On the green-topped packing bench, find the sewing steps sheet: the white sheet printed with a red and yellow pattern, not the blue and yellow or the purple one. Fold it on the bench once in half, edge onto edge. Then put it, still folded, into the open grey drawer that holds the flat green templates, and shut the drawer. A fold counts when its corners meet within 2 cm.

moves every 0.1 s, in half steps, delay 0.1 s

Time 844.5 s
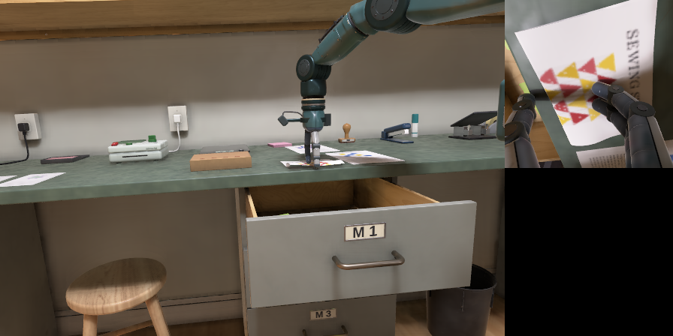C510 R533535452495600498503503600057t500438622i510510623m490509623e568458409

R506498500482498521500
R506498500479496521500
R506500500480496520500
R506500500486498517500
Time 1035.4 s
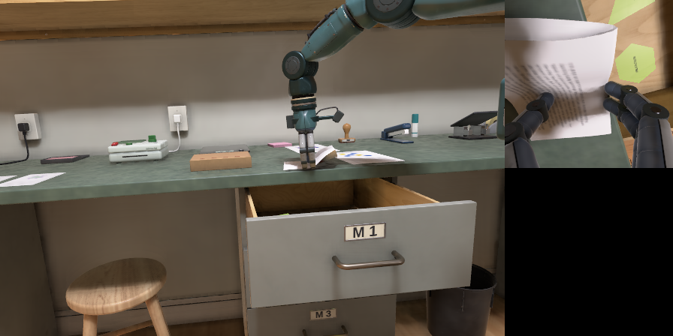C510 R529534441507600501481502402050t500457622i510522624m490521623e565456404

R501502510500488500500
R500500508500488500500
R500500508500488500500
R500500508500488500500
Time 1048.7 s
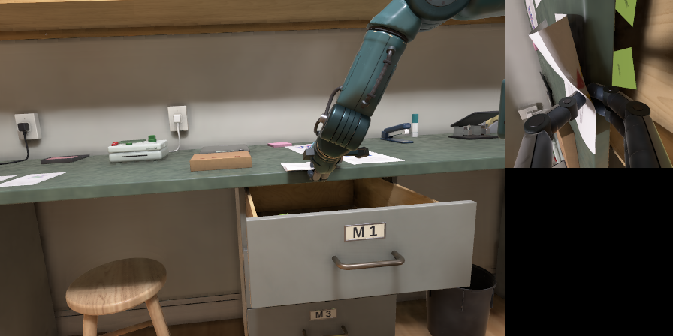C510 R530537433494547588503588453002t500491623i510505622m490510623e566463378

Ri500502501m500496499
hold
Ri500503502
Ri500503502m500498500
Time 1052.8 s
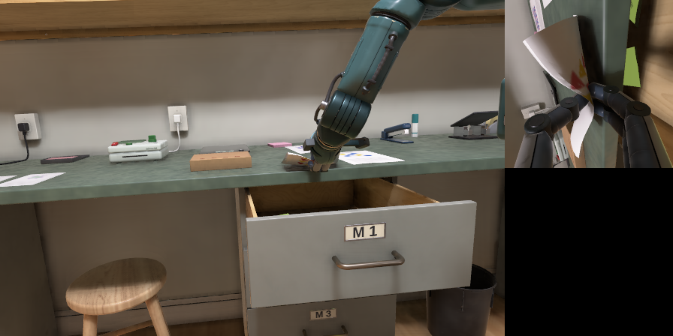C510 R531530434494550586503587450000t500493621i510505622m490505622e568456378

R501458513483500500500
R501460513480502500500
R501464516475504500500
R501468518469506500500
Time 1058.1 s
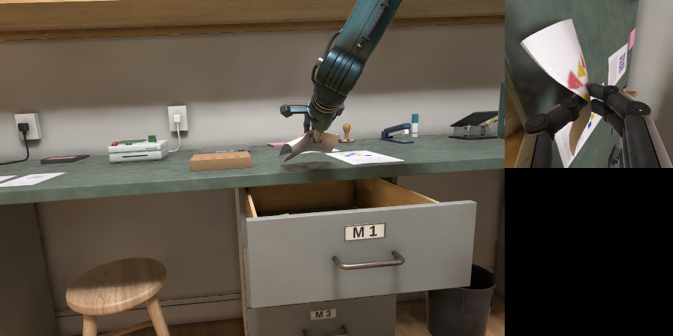C510 R530517441492550586495414550000t500493621i510505622m490505622e570445382

hold
hold
hold
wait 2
R503506494
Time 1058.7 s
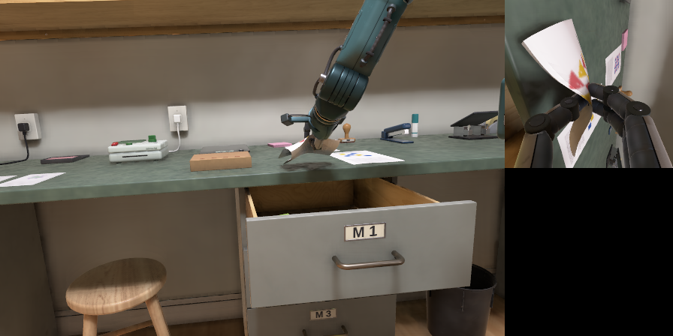C510 R530519440492546589496411545000t500493621i510505622m490505622e568448381

R503510492501502501500
R503514489503502500500
R503518489
R503518489503500500500
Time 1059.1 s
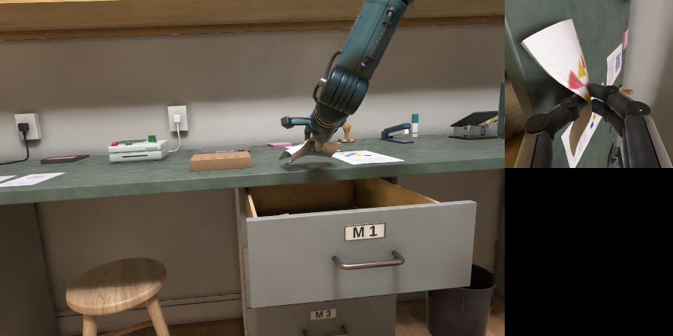C510 R531521438492545589496411545000t500493621i510505622m490505622e567449381

R503518486
R503520486
R503520489501500501500
R503520492
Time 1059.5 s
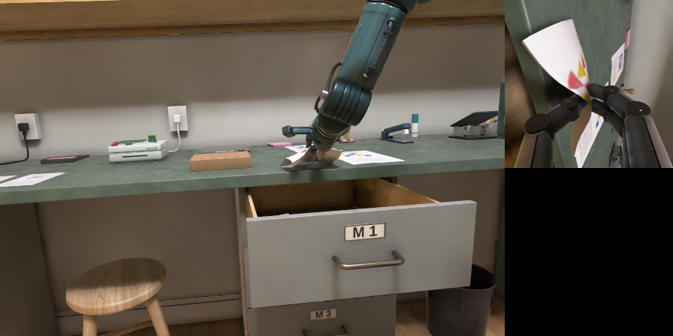C510 R531525436492544590496410543000t500493621i510505622m490505622e565453379

R503520492503500500500
R503518492
R501514493
R501510496
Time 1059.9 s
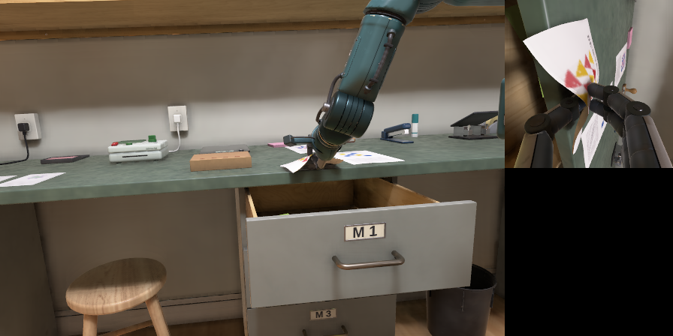C510 R531529434492542590496409542000t500493621i510505622m490505622e564457378

R501506499
hold
hold
hold
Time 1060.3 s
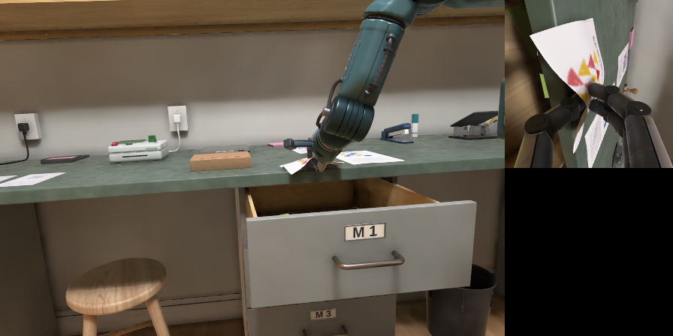C510 R531531434492542590496409542000t500493621i510505622m490505622e563458378

Rt500487501i500511501m500511501
hold
hold
hold
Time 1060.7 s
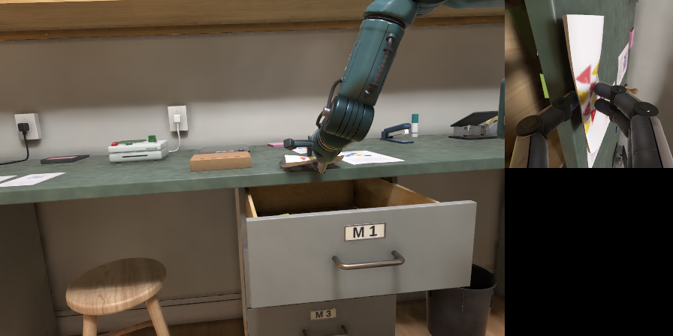C510 R531531434492542590496409542016t500483622i510513623m490513623e563458378

Rt500498500
hold
hold
hold
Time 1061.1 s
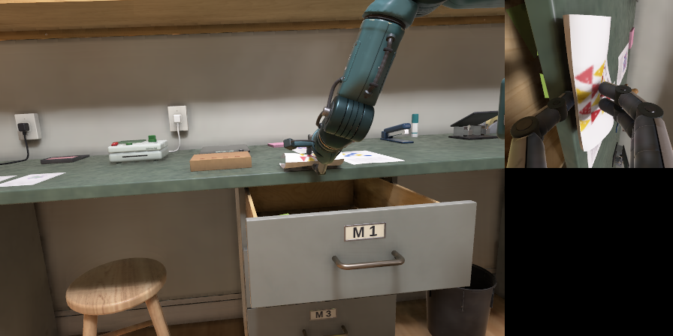C510 R531531434492542590496409542022t500480622i510516623m490516623e563458378

hold
Rt500482500
Rt500472500
Rt500483502
Rt500491501
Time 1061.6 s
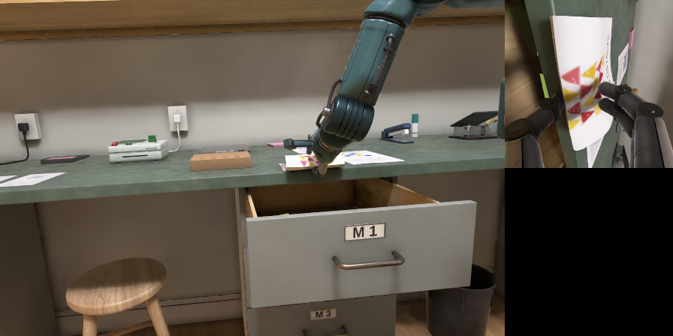C510 R531531434492542590496409542036t500466623i510516623m490516623e563458378

Rt500495501
Rt500493501
Rt500493501
Rt500493500
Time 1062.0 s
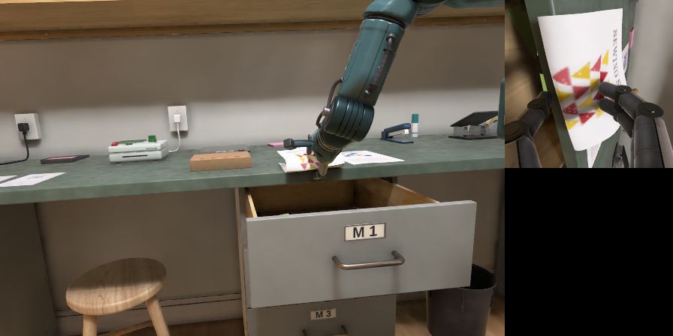C510 R531531434492542590496409542047t500455624i510516623m490516623e563458378

Rt500492499
Rt500492499
Rt500492499
Rt500493499
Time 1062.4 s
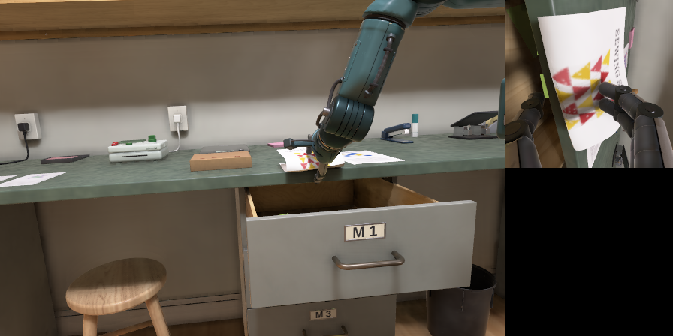C510 R531531434492542590496409542057t500445624i510516623m490516623e563458378

Rt500492498
Rt500493497
R503498503492500500500
R503496508483500500500t500498499
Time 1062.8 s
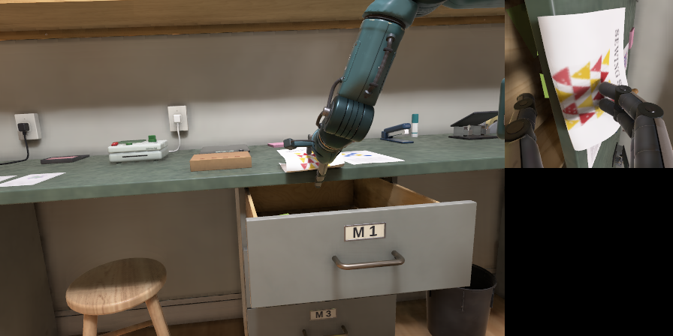C510 R531531434492542590496409542066t500436622i510516623m490516623e563458378

R504496516475500497500
R504496518469498497500
R504494516466500497500
R506494514466500497500
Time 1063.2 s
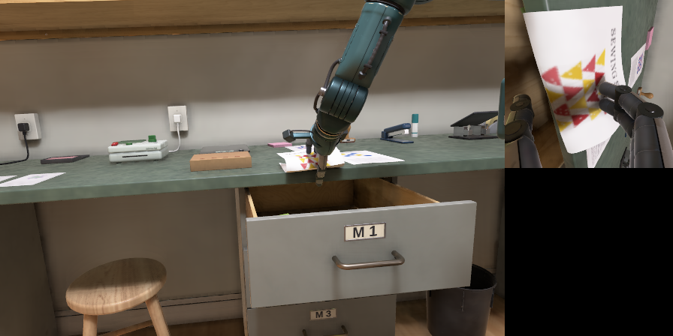C510 R531530438493561579494421560068t500434621i510516623m490516623e568448384

R503496511466500497500
R503498511466500497500
R503498508466500497500
R504500507466500497500
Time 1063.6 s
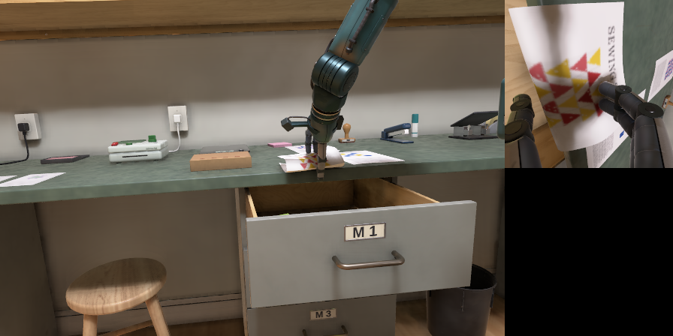C510 R532529440495577563493437577068t500434621i510516623m490516623e570443389

R503502506466500497500
R501504504466500497500
R503506503466500497500
R504508501466500497500
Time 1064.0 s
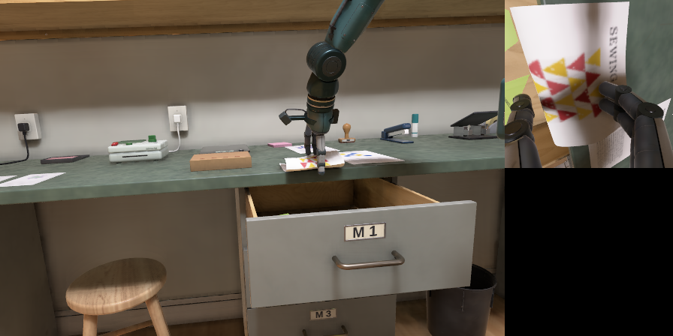C510 R532530441497592538492462592068t500434621i510516623m490516623e568439396

R503508500466498497500
R500510500466498497500
R500510500472500497500
R501506499480500500500
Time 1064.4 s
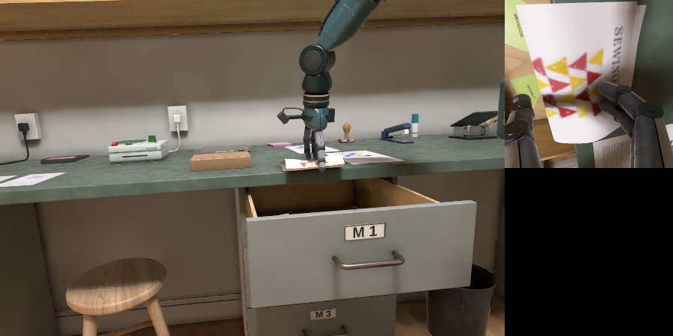C510 R532532442499599516491484598068t500434621i510516623m490516623e568444401

R503502497490498501500
hold
R503500497500500500500
hold
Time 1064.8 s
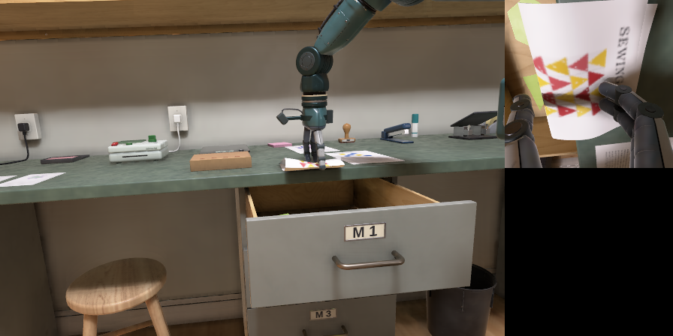C510 R532532441499600507491493599068t500434621i510516623m490516623e568447403

R501502499
R500506500497500500500
R500510503494500500500
R500508508
R500504517497500500500
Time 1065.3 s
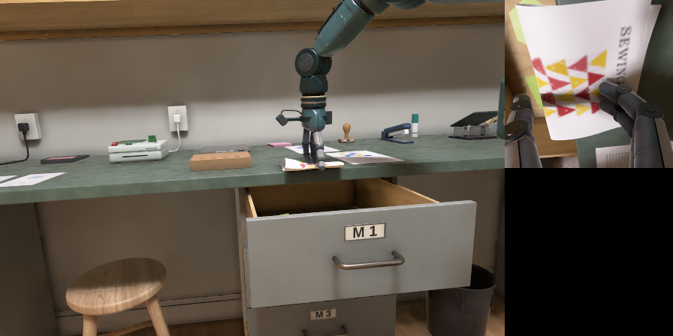C510 R532533442499600505491495599068t500434621i510516623m490516623e568449404

R500504520
R501502518
R500500517
R501500518
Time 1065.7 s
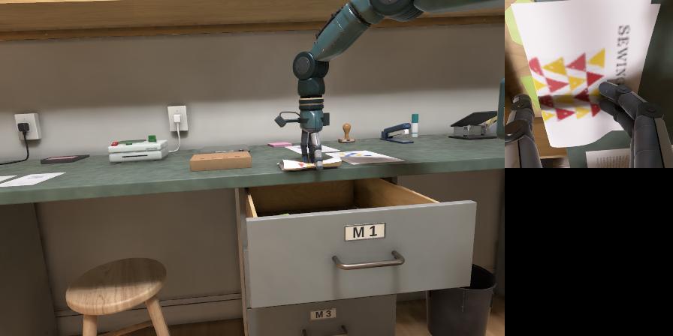C510 R531534446500600503491497600068t500434621i510516623m490516623e568453406

R501500516
R501502510
hold
hold
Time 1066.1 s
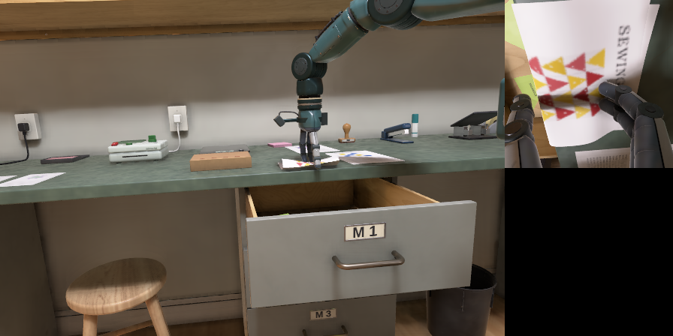C510 R531534450500600503491497600068t500434621i510516623m490516623e567457408

R501500499
hold
hold
Rt500505501
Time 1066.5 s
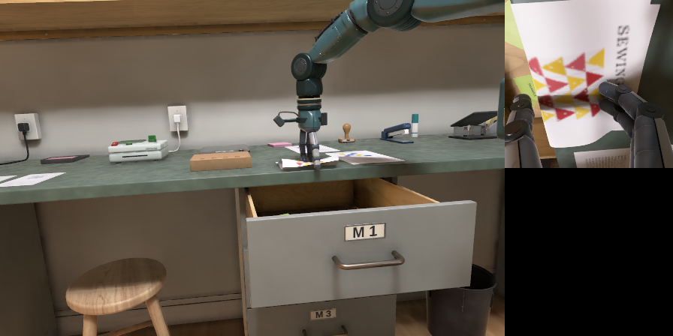C510 R531534450500600503491497600068t500434621i510516623m490516623e567457408

Rt500506500
Rt500507500
Rt500511500
Rt500511500
hold
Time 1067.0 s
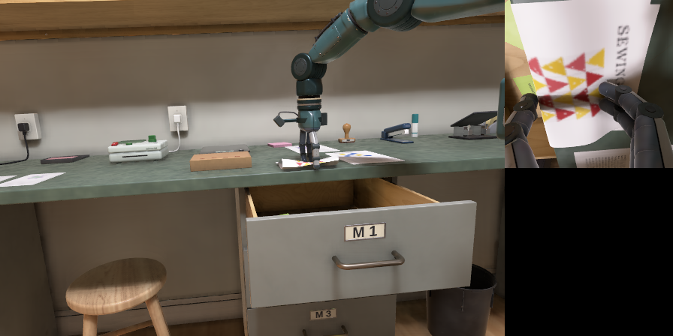C510 R531534450500600503491497600059t500443622i510516623m490516623e567457408

Rt500504500
hold
hold
hold
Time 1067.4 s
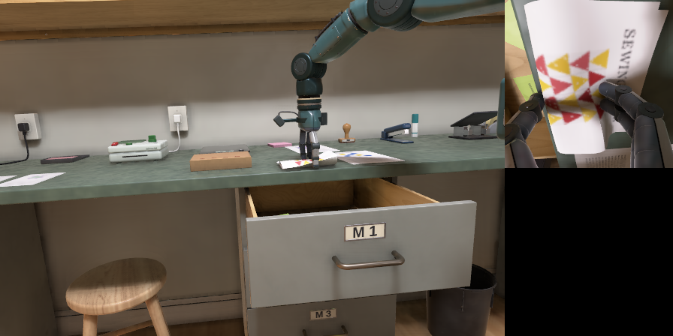C510 R531534450500600503491497600053t500449622i510516623m490517623e567457408

Rt500511500
hold
hold
hold
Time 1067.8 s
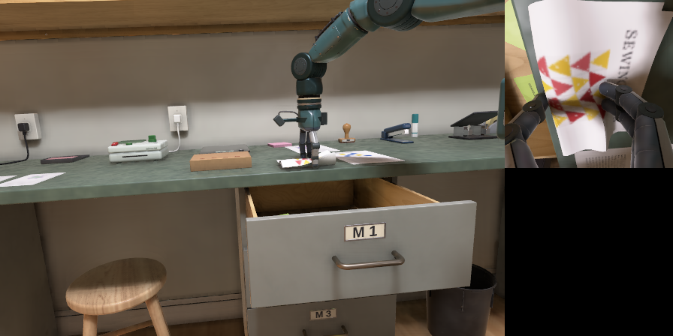C510 R531534450500600503491497600049t500455622i510517623m490519623e567457408

hold
Rt500504501
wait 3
Rt500493501
Rt500494501
Rt500494501
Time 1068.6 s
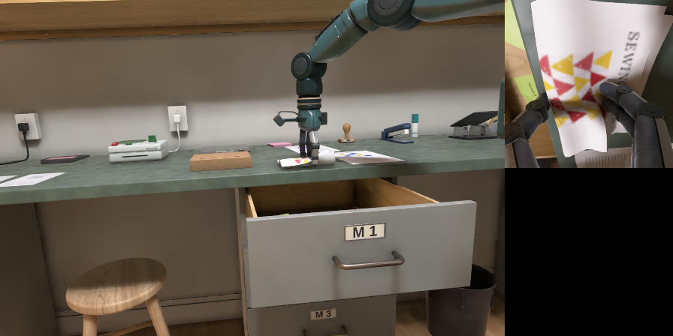C510 R531534450500600503491496600048t500455622i510517623m490519624e567457408

Rt500494500
R503500497t500494500
Rt500493500
Rt500493499
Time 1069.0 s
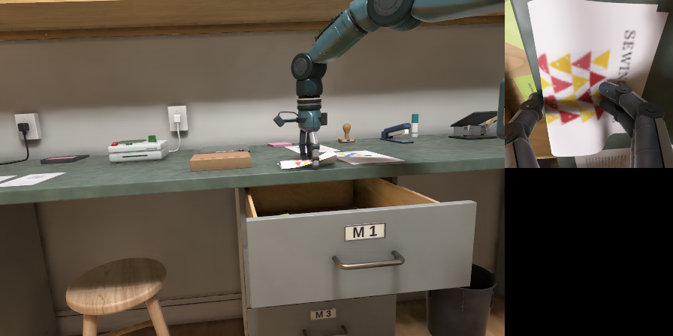C510 R531534450500600503491497600056t500447623i510517623m490517623e567457408

Rt500494499
hold
hold
hold
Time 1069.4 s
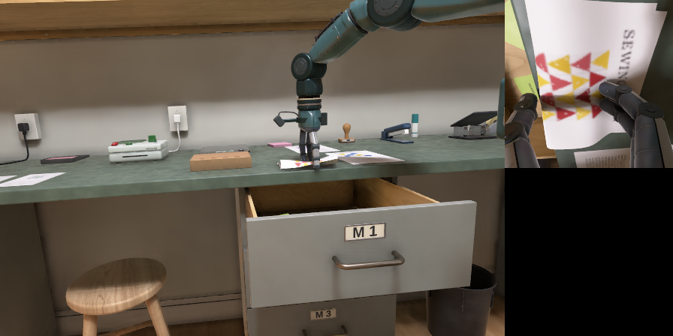C510 R531534450500600503491497600064t500439622i510516623m490517623e567457408

R503500506500494500500
R503498511500490500500
R501488507
R503478500497502500500
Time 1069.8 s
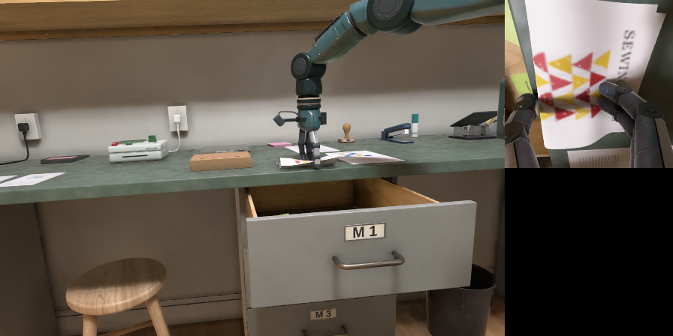C510 R531534452500600503486497599064t500439622i510516623m490517623e567459408

R504476490496506499500
R503478480497506500500
R502482476497504500500
R504486473
